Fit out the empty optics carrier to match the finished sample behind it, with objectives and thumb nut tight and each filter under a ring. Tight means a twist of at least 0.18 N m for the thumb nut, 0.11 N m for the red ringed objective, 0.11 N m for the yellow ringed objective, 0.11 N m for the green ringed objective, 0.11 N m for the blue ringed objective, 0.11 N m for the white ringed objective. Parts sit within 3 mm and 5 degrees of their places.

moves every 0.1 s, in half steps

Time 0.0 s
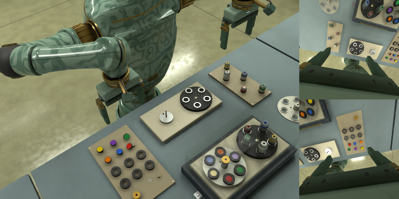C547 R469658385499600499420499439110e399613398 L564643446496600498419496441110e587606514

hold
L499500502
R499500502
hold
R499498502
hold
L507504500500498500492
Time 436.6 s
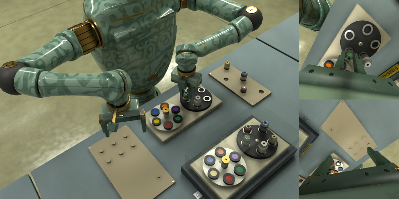C547 R466683385499600500401499487108e395626394 L521709449503600498583496444025e582650483

L499498502499580502500
L499498502500580500500
L499498502500578500500
L499498502500578500500
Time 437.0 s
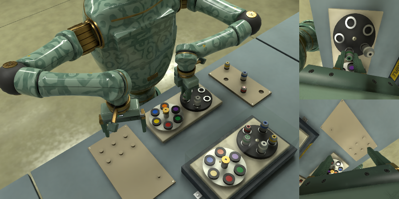C547 R466683385499600500401499487108e395626394 L522709448501600496537496407025e582655484

L499498502500580500500
L499498502500564500500
L499498502500532500500
hold
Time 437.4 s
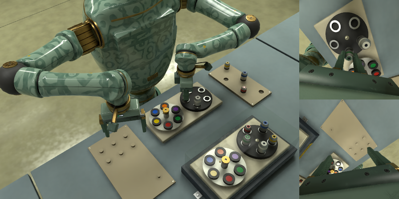C547 R466683385499600500401499487108e395626394 L523709447499600496493496400025e582659485

hold
L499498502500500500514
hold
hold
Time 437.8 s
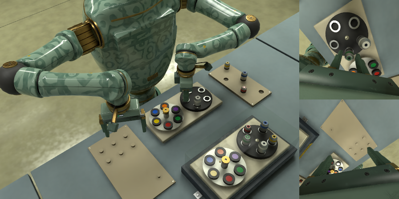C547 R466683385499600500401499487108e395626394 L523709447499600496493496400039e582659485

L500500500
hold
hold
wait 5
L499500502500488500500
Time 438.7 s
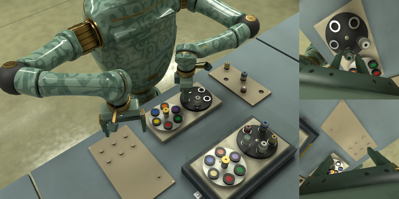C547 R466683385499600500401499487108e395626394 L523709447499600496493496400039e582659485

L499500502500464500500
L502498501500446500500
L502498501500440500500
L500498500500438500500
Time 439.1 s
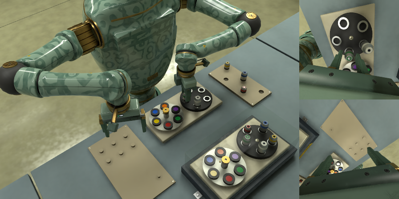C547 R466683385499600500401499487108e395626394 L523709448501600496528496404039e582656484

L499500502500438500500
L499498502500440500500
L500498500500440500500
L500498500500438500500
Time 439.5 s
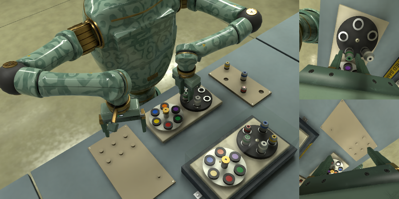C547 R466683385499600500401499487108e395626394 L522709449502600497568496427039e582651483

L500500500500438500500
L500500500500440500500
L499498502500440500500
L499498502500440500500
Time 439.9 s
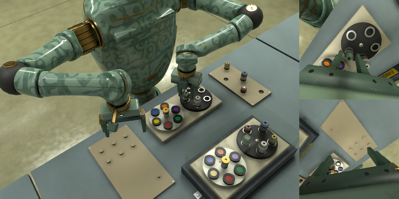C547 R466683385499600500401499487108e395626394 L521709449503600499594496465039e582647483

L501500503500440500500
L502498501500438500500
L500498500500438500500
L498498499501440498500
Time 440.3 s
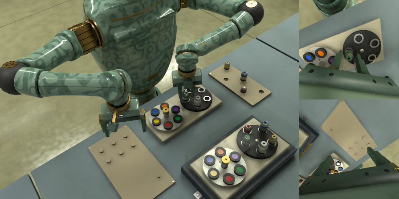C547 R466683385499600500401499487108e395626394 L520709449504600500599496511039e582643483

L499500502501440498500
L499500502500438500500
L500498500500438500500
L500498500500440500500
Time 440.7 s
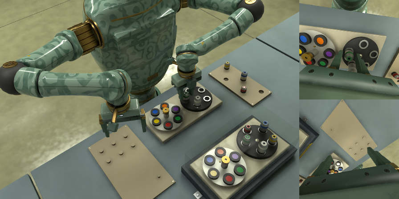C547 R466683385499600500401499487108e395626394 L519709449504600503584496555039e581638482

L499500502500440500500
L499500502500440500500
L500498500500440500500
L500498500500438500500
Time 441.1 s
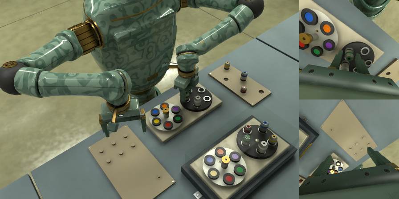C547 R466683385499600500401499487108e395626394 L518709447502600504551496586039e580635482

L499498502500438500500
L499498502500440500500
L499500502500452500500
L500500500500474500500
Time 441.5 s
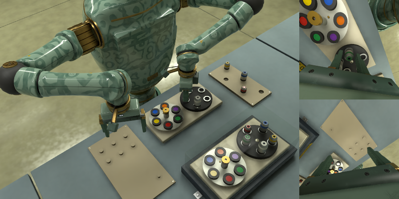C547 R466683385499600500401499487108e395626394 L518709446500600504510496599039e579631481

hold
hold
hold
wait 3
L501498503500500500493
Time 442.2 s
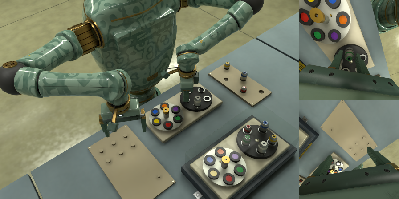C547 R466683385499600500401499487108e395626394 L518709446500600504507496600039e578630481

hold
L499500502500500500493
hold
L499500502500500500493
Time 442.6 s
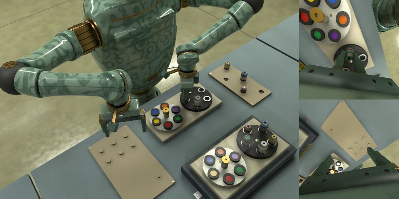C547 R466683385499600500401499487108e395626394 L518709446500600504507496600025e579630481

hold
hold
hold
hold
hold
hold
hold
hold
L500498500
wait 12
L499498502500516500500
L500498500500546500500
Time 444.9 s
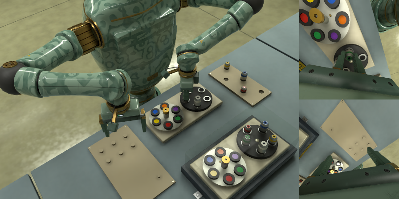C547 R466683385499600500401499487108e395626394 L518709446500600504511496599025e579631481

L499498502500570500500
L499498502500578500500
L499498502500578500500
L499498502500578500500
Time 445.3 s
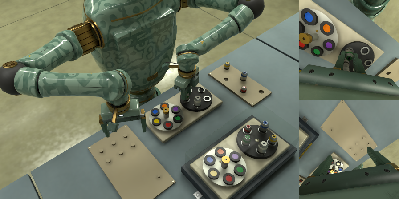C547 R466683385499600500401499487108e395626394 L518709448503600503562496578025e580636482

L499498502500580500500
L499498502500580500500
L499498502500578500500
L499498502500578500500
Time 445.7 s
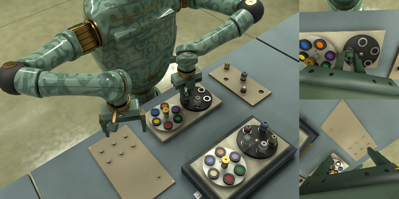C547 R466683385499600500401499487108e395626394 L519709449504600501595496530025e581641482

L499498502500580500500
L499498502500578500500
L499498502500578500500
L501498503500580500500
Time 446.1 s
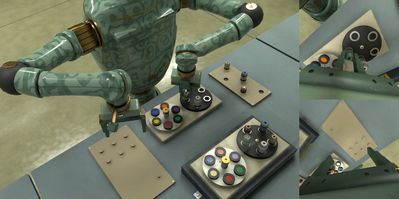C547 R466683385499600500401499487108e395626394 L520709449504600499596496471025e582646483

L501498503500580500500
L499498502500578500500
L500498500500578500500
L500498500500578500500
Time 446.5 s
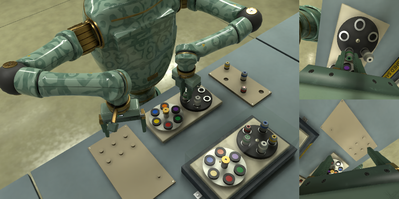C547 R466683385499600500401499487108e395626394 L522709449503600497562496422025e582651483

L500498500500578500500
L502498501500580500500
L501498503500580500500
L502498501500564500500
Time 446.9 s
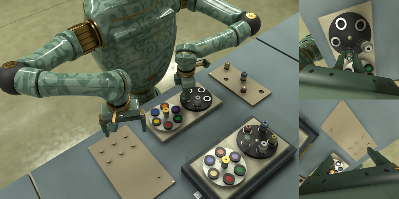C547 R466683385499600500401499487108e395626394 L523709448500600496507496400025e582657484

L502498501500532500500
hold
hold
L500500500500500500514
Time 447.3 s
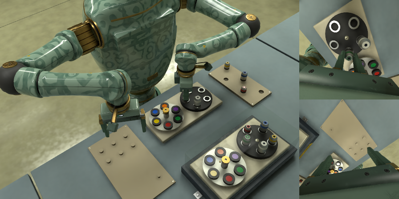C547 R466683385499600500401499487108e395626394 L523709447500600496493496400025e582658485

hold
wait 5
L499498502
hold
hold
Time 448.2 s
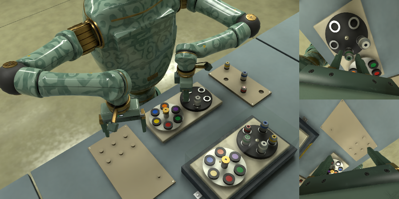C547 R466683385499600500401499487108e395626394 L523709447500600496492496400039e582658484

hold
L500500500500488500500
L502500501500464500500
L501498503500446500500
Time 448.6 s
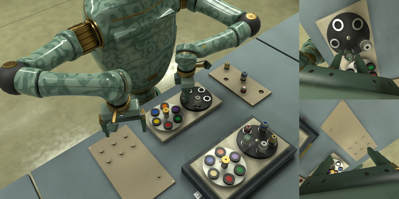C547 R466683385499600500401499487108e395626394 L523709448500600496510496401039e582657484

L499498502500440500500
L500500500500438500500
L500498500500438500500
L499498502500440500500
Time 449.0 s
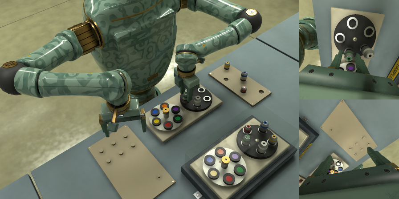C547 R466683385499600500401499487108e395626394 L522709449502600497554496416039e582652484

L499498502500440500500
L500500500500438500500
L500500500500438500500
L499500502500440500500
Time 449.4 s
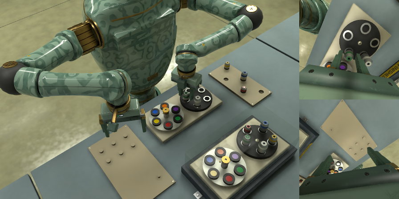C547 R466683385499600500401499487108e395626394 L521710449504600498586496449039e582648483

L499498502500440500500
L499498502500440500500
L500498500500440500500
L499500502500438500500
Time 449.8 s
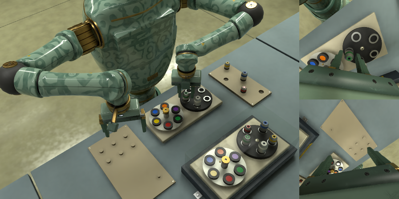C547 R466683385499600500401499487108e395626394 L520709449504600500600496493039e581644482

L499498502500438500500
L500498500500440500500
L500498500500440500500
L500500500500438500500
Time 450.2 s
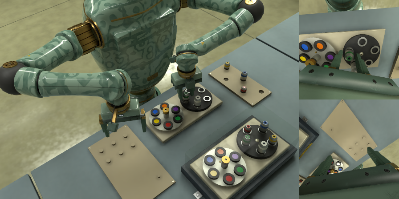C547 R466683385499600500401499487108e395626394 L519709449504600502592496539039e581640482

L499500502501438498500
L499498502500440500500
L500498500500440500500
L500500500500438500500
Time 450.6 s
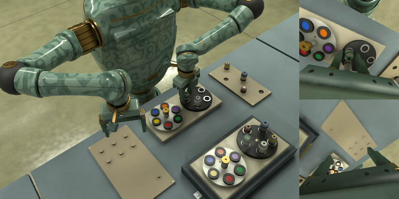C547 R466683385499600500401499487108e395626394 L518709448503600503565496576039e580636482

L499500502500438500500
L499498502500440500500
L500498500500440500500
L500498500502440501500
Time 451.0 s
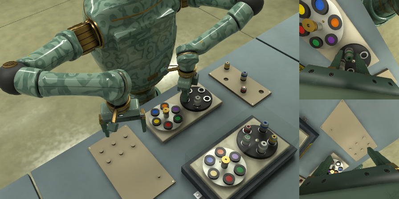C547 R466683385499600500401499487108e395626394 L518709447501600504524496597039e579632481

L500498500502452501500
L501500503500476500500
hold
hold
L500498500500500500500
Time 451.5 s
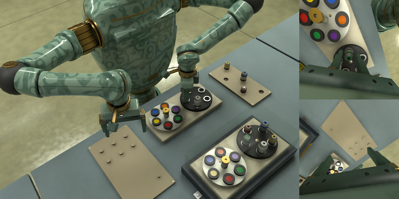C547 R466683385499600500401499487108e395626394 L518709446500600505507495600039e578630481

hold
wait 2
L499500502500500500493
hold
L499500502500500500493
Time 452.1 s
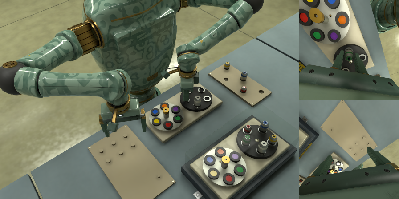C547 R466683385499600500401499487108e395626394 L518709446500600505507495600032e578630481

hold
L499498502500500500493
hold
hold
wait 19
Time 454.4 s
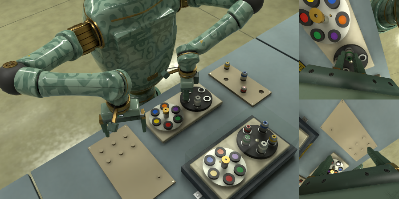C547 R466683385499600500401499487108e395626394 L518709446500600505507495600025e578630481

L500498500500516500500
L500498500500546500500
L500498500500570500500
L499498502500578500500
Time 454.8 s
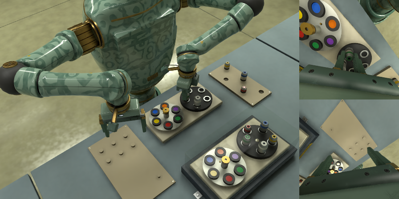C547 R466683385499600500401499487108e395626394 L518709447501600505544495590025e579633481

L499498502500578500500
L500498500500578500500
L500500500500578500500
L500500500500578500500
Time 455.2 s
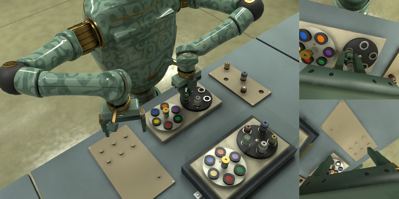C547 R466683385499600500401499487108e395626394 L519709449504600503587495550025e580638482

L500498500499580502500
L500498500499580502500
L499500502500578500500
L500500500499578502500
